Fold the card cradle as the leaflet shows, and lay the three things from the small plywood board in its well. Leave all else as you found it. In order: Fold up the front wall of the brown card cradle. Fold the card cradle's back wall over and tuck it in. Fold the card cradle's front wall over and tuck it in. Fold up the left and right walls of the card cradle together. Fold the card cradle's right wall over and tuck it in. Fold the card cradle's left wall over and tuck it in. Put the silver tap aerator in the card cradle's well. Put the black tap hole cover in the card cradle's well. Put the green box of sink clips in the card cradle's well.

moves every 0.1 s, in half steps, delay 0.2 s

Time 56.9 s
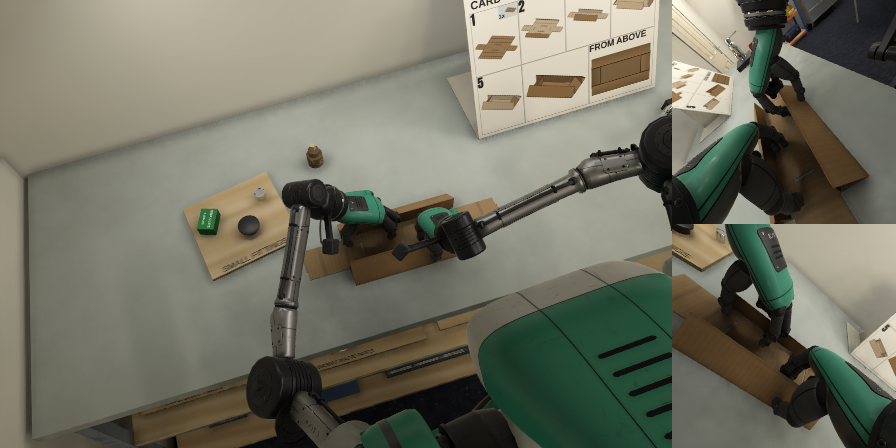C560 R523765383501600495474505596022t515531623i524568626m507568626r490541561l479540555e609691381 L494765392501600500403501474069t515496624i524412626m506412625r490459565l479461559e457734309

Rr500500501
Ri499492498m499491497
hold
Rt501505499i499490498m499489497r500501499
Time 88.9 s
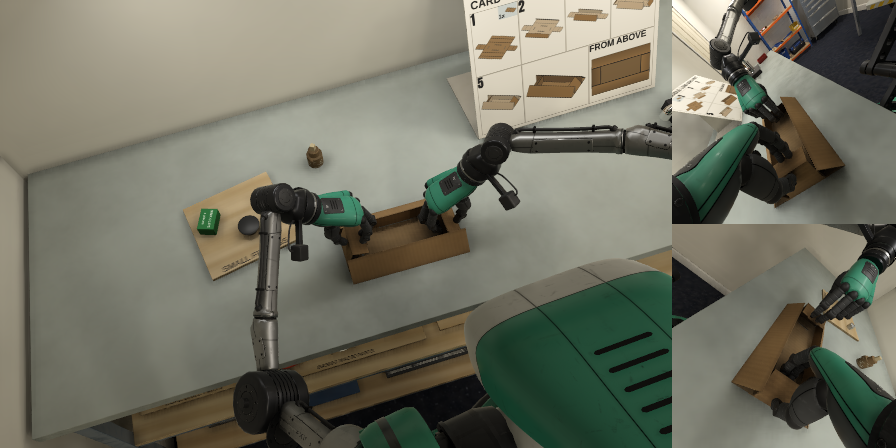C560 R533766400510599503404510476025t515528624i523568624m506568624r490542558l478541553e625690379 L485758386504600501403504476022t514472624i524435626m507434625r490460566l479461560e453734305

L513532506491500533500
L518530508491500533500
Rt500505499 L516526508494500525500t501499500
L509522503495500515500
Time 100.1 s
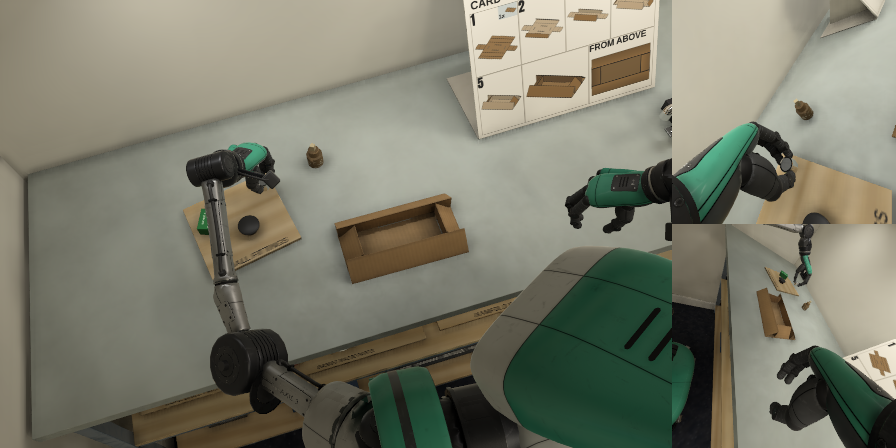C560 R592736378500600500409500541034t515523624i523571626m506572626r491540566l479539559e681696318 L446748416499600501462501408016t515467624i524436625m506437624r490460558l479461553e444724316

L619474454499544499500
L619478454499546499500r499499499l500499499
L619486454499546499500
L621498454499546499500
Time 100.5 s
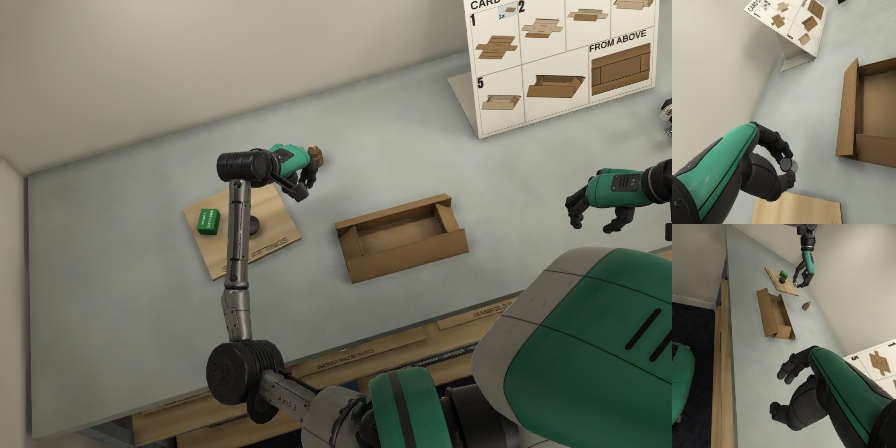C560 R592736378500600500409500541034t515523624i523571626m506572626r491540566l479539559e681695318 L466743408499600500439500421016t515467624i524436626m507437625r490459557l479460552e444726313

L621510454499546499500t502486496i498509497r500498499l500499499
L621516454499546499500
L621518454499546499500
L620516453499546499500
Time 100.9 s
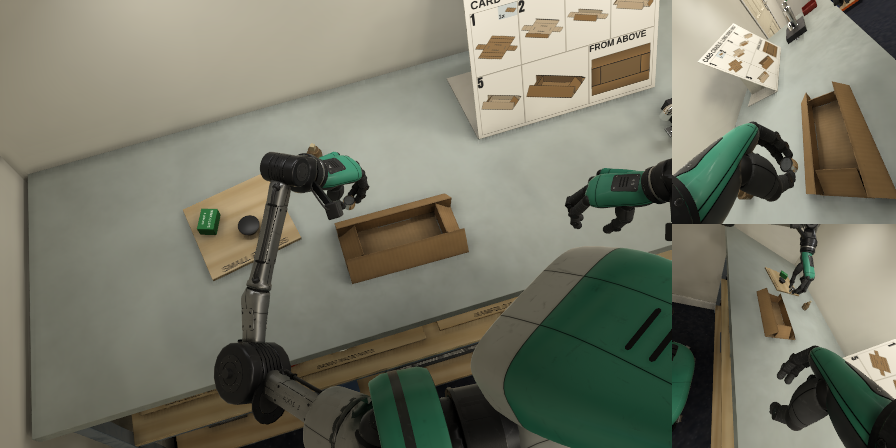C560 R592736378500600500409500541034t515523624i523571626m506572626r491540566l479539559e681695318 L493745397499600500415499447016t515468624i524436625m507438625r490457556l478459551e447730315

L595512461499536499500
L551506480499520499500
hold
hold
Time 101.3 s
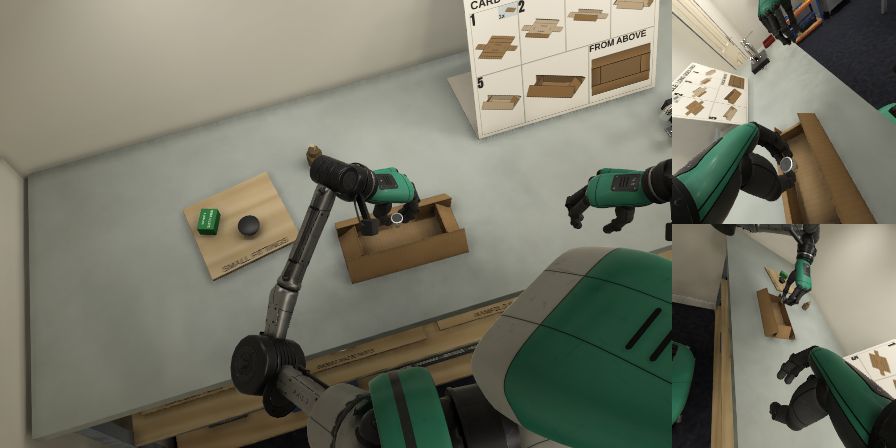C560 R593736378500600500409500541034t515523624i523571626m506572626r491540566l479539559e681695318 L509747391499600500406499465016t515468624i524436625m507438625r490457556l478459551e451733318

hold
hold
hold
L501528496
L503556492500498500500
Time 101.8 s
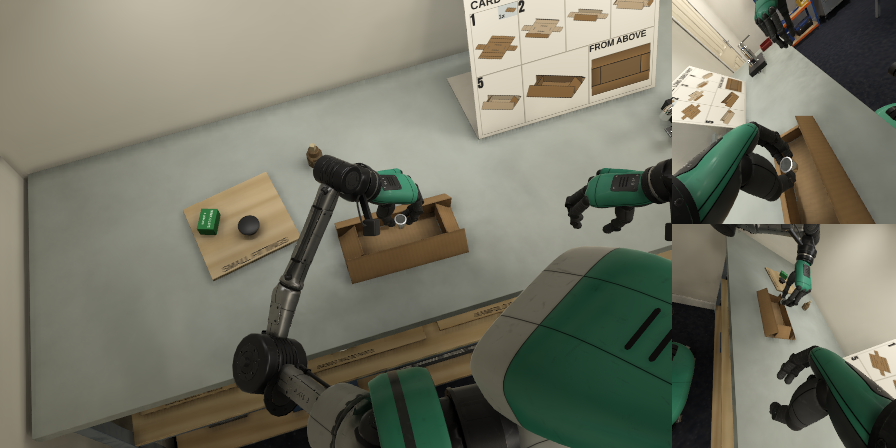C560 R592736378500600500409500541034t515523624i523571626m506572626r491540566l479539559e681695318 L509747391499600500406499466016t515468624i524436625m507438625r490457556l478459551e451733318

L504560487
L504544487
L504538490
L503540494
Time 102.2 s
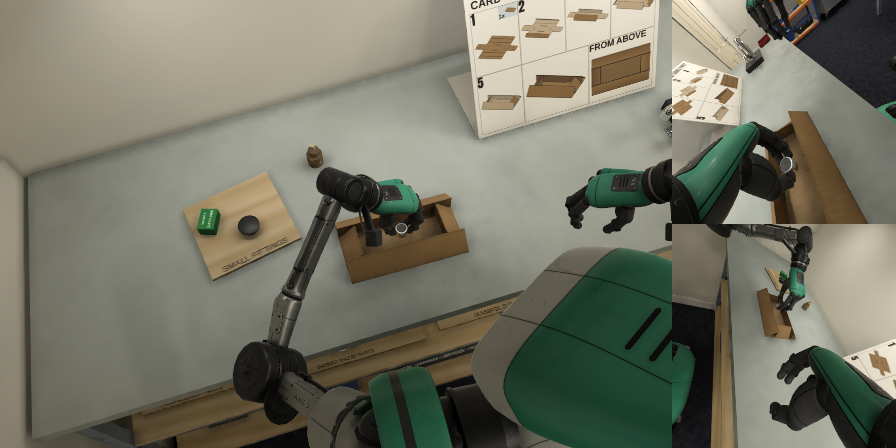C560 R592736378500600500409500541034t515523624i523571626m506572626r491540566l479539559e681695318 L509757389500600500406499465016t515468624i524436625m507438625r490457556l478459551e451737313

L500532497
L499522499
hold
L500504500
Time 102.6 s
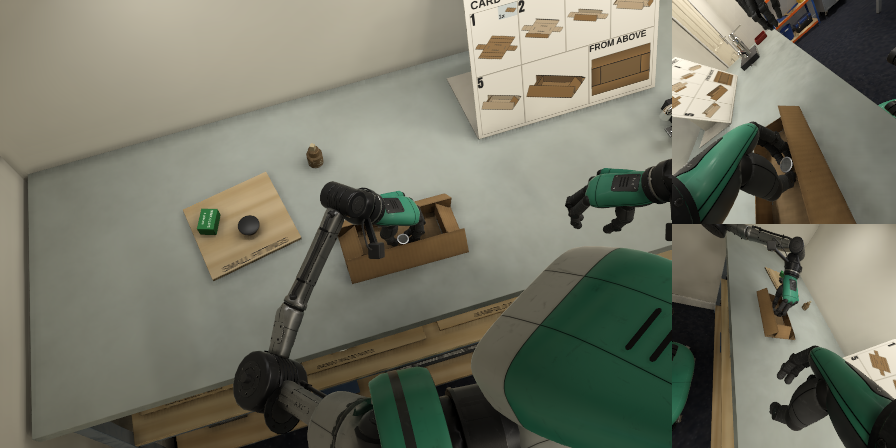C560 R592736378500600500409500541034t515523624i523571626m506572626r491540566l479539559e681695318 L509763388500600500406500465016t515468624i524436625m507438625r490457556l478459551e451739311

L500502500
hold
hold
Lt501492498i499504499m500502499
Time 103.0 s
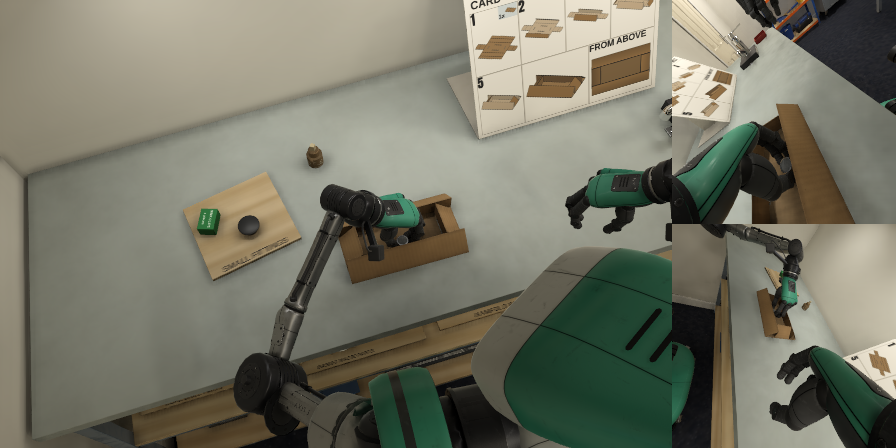C560 R592736378500600500409500541034t515523624i523571626m506572626r491540566l479539559e681695318 L509764388500600500406500465017t515469624i524436625m507438625r490457556l478459551e451739311

Lt500501500i500501500m500501500
Li500499500m500499500
Lt500501500i500498500m500498500
Lt500501500i500498500m500497500
Lt500502500i500497500m500497500
Lt500503500i500497500m500497500
Lt500503500i500498500r500501502l500501501
